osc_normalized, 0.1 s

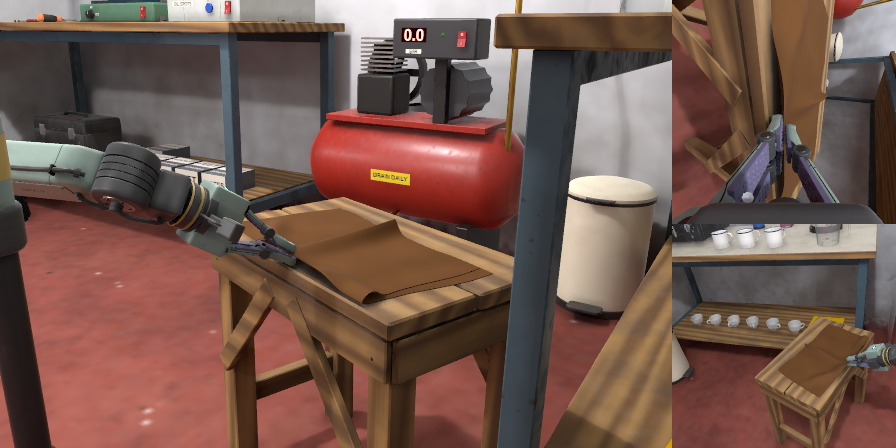R 356 -434 501, 31 -79 -53, 19 -49 85, 2. Camera -510 -348 808, 94 -18 -30, -19 -98 0

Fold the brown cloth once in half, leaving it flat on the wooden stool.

[0.004, -0.010, 0.003, 0.000, 0.000, 0.000, 0.90]
